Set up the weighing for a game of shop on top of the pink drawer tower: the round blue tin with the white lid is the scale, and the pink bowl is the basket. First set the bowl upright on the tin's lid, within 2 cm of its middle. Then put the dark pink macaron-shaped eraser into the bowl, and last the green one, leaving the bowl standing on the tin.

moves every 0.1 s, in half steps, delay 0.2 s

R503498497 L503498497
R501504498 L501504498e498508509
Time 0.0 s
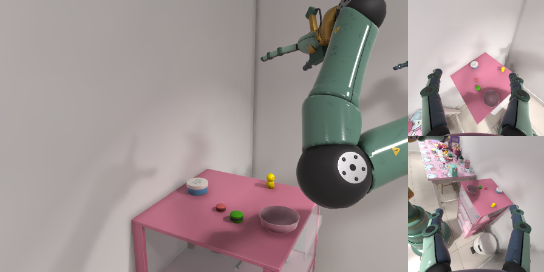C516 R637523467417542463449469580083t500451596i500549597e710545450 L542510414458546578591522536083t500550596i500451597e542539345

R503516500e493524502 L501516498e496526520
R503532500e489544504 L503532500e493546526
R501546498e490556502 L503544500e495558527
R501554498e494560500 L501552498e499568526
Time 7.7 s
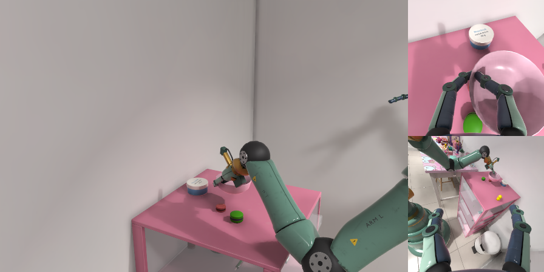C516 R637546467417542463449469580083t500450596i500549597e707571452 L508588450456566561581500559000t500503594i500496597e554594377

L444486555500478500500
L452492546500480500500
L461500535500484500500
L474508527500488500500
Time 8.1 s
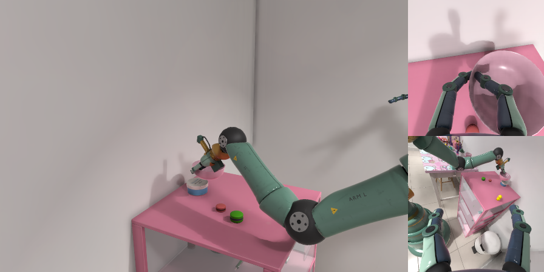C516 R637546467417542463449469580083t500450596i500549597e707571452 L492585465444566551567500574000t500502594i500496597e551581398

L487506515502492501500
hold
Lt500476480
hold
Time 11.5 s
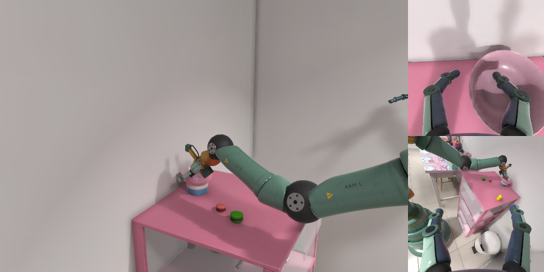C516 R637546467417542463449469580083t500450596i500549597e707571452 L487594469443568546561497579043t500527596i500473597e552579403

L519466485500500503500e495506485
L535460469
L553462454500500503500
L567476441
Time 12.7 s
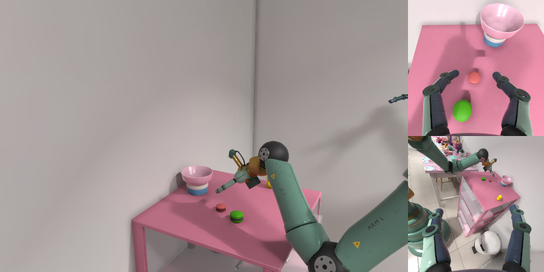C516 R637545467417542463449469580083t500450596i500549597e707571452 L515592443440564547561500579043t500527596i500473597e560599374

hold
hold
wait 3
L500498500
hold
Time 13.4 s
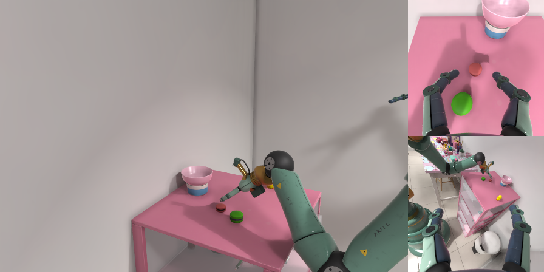C516 R637546467417542463449469580083t500450596i500549597e707571452 L516594442439564547561500579043t500527596i500473597e562601373

hold
hold
L492516503
L485534508
L482538511
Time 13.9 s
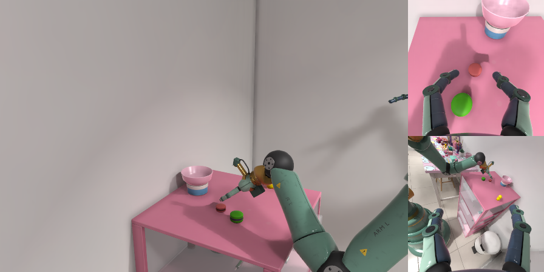C516 R637546467417542463449469580083t500450596i500549597e707571452 L516594443439564547561500579043t500527596i500473597e561601373

L484534512
L486528509
L492520506
L497510503
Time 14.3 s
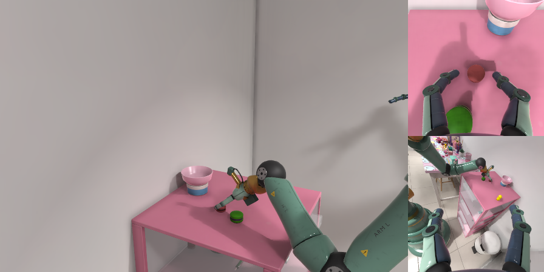C516 R637546467417542463449469580083t500450596i500549597e707571452 L512602445439564547561500579043t500527596i500473597e563602374

L500502500
hold
hold
Lt500495500i500505500
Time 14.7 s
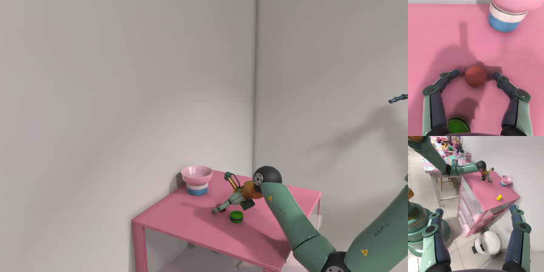C516 R637546467417542463449469580083t500450596i500549597e707571452 L511605447440564547561500579043t500527596i500473597e563602374

hold
Lt500495500i500505500
Lt500495500i500505500
Lt500495500i500505500
Lt500495500i500505500
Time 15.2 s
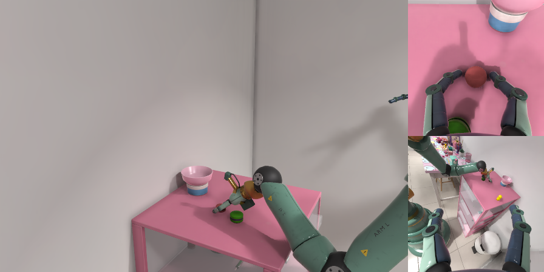C516 R637546467417542463449469580083t500450596i500549597e707571452 L511605447439564547561500579034t500522596i500478597e563602374

Lt500495500i500505500
Lt500495500i500505500
Lt500498500i500501500
Lt500495498i500508497
Lt500493497i500511496
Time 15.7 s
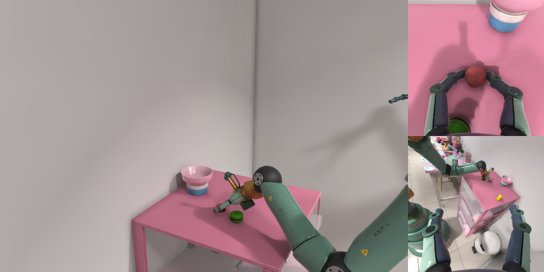C516 R637546467417542463449469580083t500450596i500549597e707571452 L511605447439564547561500579023t500516597i500482597e563602374

Lt500492497i500512496
L501486498500502500500i500511497
L501466498498504499500e480486504
L496444505497504497500e469474518
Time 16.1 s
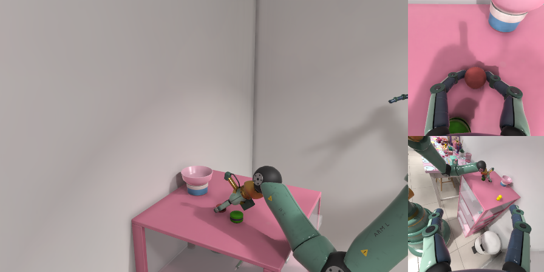C516 R637546467417542463449469580083t500450596i500549597e707571452 L511605447440564547561500579021t500516596i500484596e563602374

L489426519495506496500t500492498i500512497e460464540
L479426540497506495500e459452560
L465438562495508493500i500512496
L456456575494508495500
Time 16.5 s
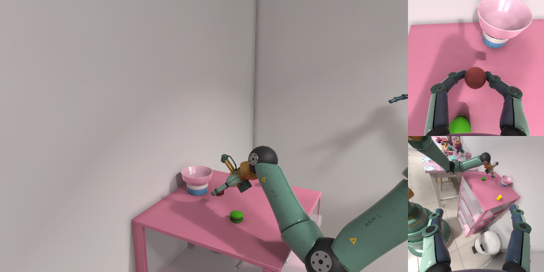C516 R637546467417542463449469580083t500450596i500549597e706571452 L508591451444567548565500576020t500515596i500484597e555594382

L453474578494508495500
L456486575497506495500t500491497i500513496
L459494568498506496500t500490496i500515495
L464502554497506497500t500489496i500516494
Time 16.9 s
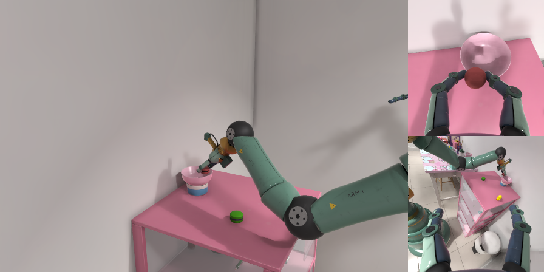C516 R637546467417542463449469580083t500450596i500549597e707571452 L499585466449572548568500573020t500515596i500484597e551584395

L473508540497504497500t500488496i500517494
L483508525t500489496
L495504509500502500500i500517493
hold
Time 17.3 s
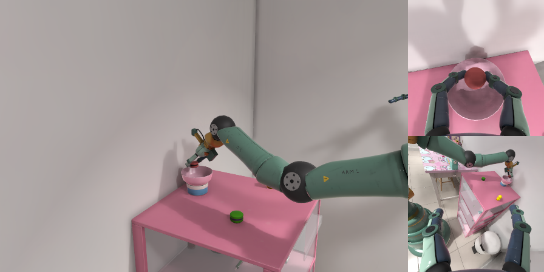C516 R637546467417542463449469580083t500450596i500549597e707571452 L492586478452574548571500570019t500515596i500484597e552571409

L503498497500500500500
L503498497
hold
hold
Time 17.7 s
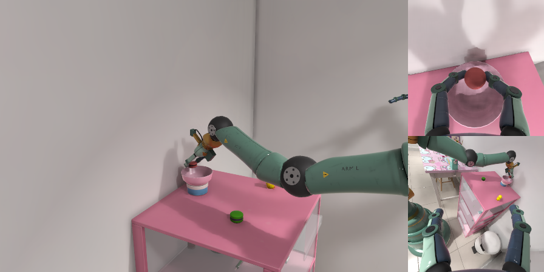C516 R637546467417542463449469580083t500450596i500549597e707571452 L491587479453574548571500570019t500515596i500484596e552569411

hold
L505498494
hold
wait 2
L503512500
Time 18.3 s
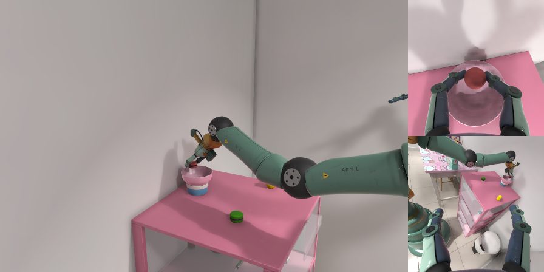C516 R637546467417542463449469580083t500450596i500549597e707571452 L491587478453574548571500570019t500515596i500484596e552569410

L503526500
L503530497
L503526497
L503520497
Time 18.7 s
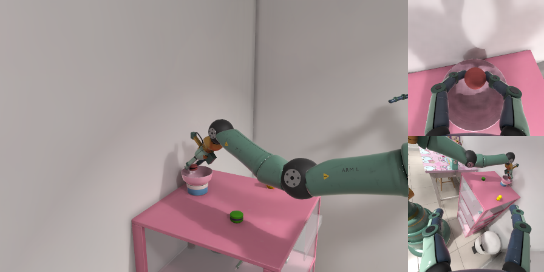C516 R637546467417542463449469580083t500450596i500549597e707571452 L491590479453574548571500570019t500515596i500484596e552570410

L504514498
L504508498
hold
hold
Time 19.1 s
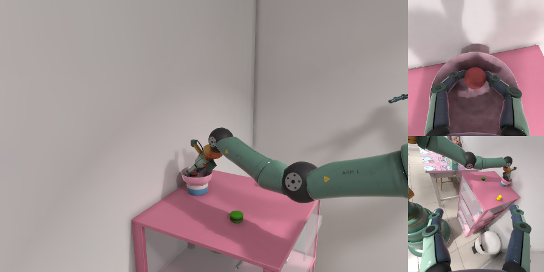C516 R637546467417542463449469580083t500450596i500549597e707571452 L491595479453574548571500570019t500515596i500484596e553572410

hold
Lt500494498i500509497
Lt500499500i500501500
Lt500502500i500498500
Lt500504500i500496500
Lt500504500
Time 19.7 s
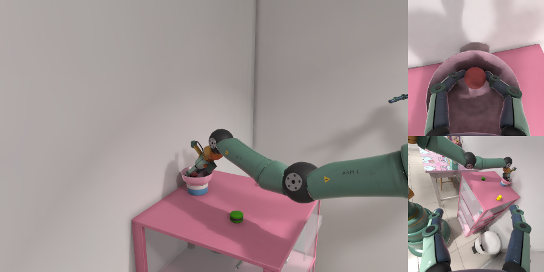C516 R637546467417542463449469580083t500450596i500549597e707571452 L492595479453574548571500570021t500515596i500483597e553572410

hold
Lt500502500
hold
L505484494t500501500
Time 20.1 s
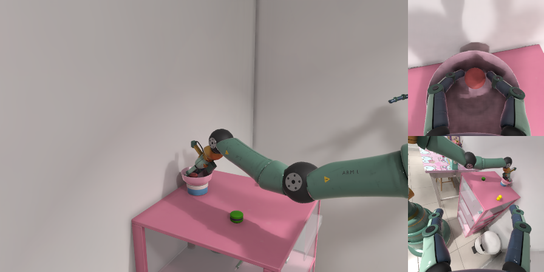C516 R637546467417542463449469580083t500450596i500549597e707571452 L492595479453574548571500570029t500520596i500480597e553572410

L509462489502498501500
L521452470503496503500
L536454444503494503500
L551468423503494503500
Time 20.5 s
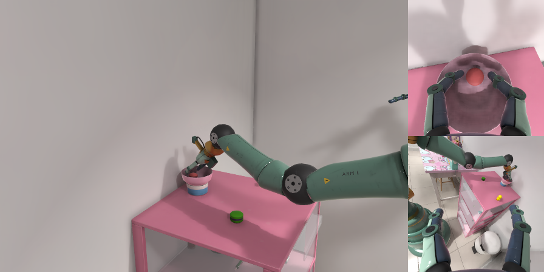C516 R637546467417542463449469580083t500450596i500549597e707571452 L493590477452573548571500571030t500521596i500480597e553572409

L562482413505494504500e497560415
L566494409505494504500
L567500407503494505500
L564504408503494505500
